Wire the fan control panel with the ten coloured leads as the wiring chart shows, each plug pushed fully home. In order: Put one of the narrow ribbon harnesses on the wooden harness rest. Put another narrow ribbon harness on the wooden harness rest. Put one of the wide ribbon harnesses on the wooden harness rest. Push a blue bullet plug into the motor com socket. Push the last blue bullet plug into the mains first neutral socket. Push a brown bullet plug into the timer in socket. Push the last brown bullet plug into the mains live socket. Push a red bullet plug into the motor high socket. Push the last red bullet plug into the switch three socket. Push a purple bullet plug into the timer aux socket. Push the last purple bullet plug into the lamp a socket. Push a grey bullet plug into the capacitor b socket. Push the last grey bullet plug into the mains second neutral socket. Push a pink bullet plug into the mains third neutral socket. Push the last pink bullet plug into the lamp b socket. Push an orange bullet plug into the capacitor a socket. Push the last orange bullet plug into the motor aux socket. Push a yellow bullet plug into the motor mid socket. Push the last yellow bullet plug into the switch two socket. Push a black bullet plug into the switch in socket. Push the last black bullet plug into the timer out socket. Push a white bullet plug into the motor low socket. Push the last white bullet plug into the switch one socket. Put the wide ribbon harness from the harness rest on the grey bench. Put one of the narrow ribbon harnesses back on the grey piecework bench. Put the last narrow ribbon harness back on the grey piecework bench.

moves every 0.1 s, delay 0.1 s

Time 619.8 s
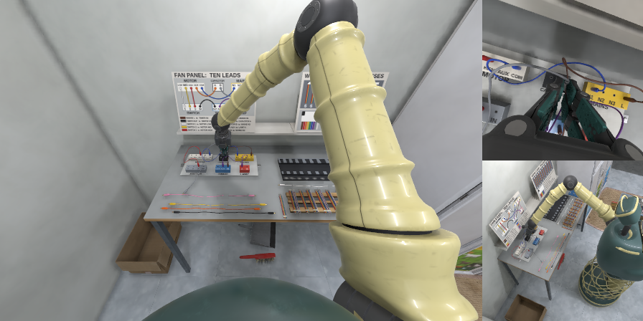C541 R479640435500595532600500498008e543503356 E482540

R499510499e494505503
R500507500e496504502
R500507500e496504502
R499508499e497504503
R499510499e497505503
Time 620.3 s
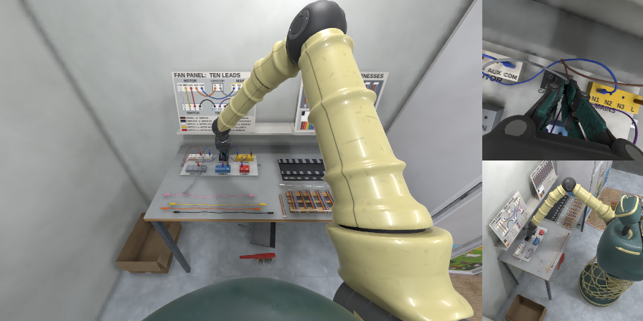C541 R479645435500594533600500498008e540505357 E482540

R499509499e498506504
R499508499499500500500e500505503
Re501505503
R499507499
hold
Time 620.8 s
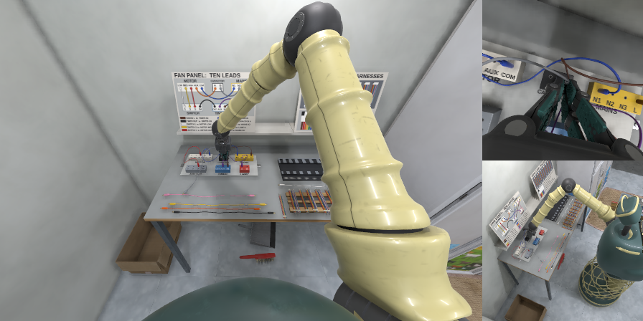C541 R479646435501594534600500497008e539506357 E482540

hold
R499505499
R499503499499500500515
R499502499499500500509
R499501499
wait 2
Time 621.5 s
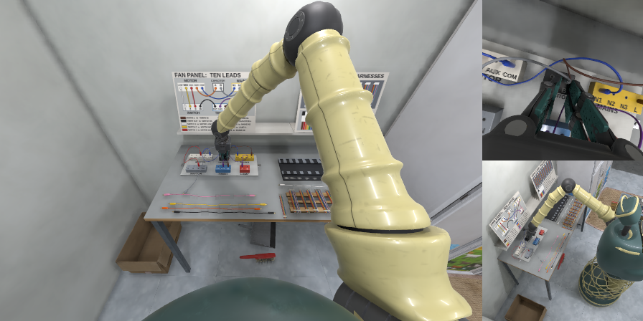C541 R479645435501594533600500497017e539505357 E482540

hold
hold
hold
R501495498
R501487495
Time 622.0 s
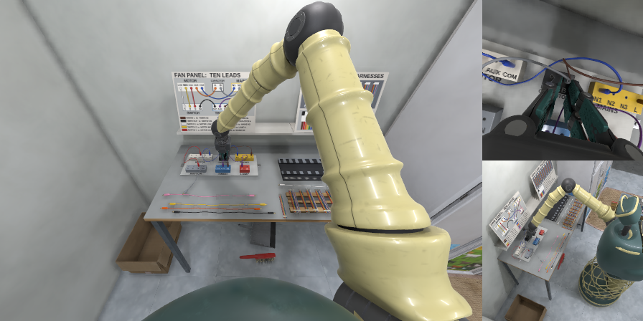C541 R479645435501594533600500497017e539506357 E482540

R500473490e512483490
R499461487
R500453487
R500449487499500500500e522475480
R497447486497500501500e527478482
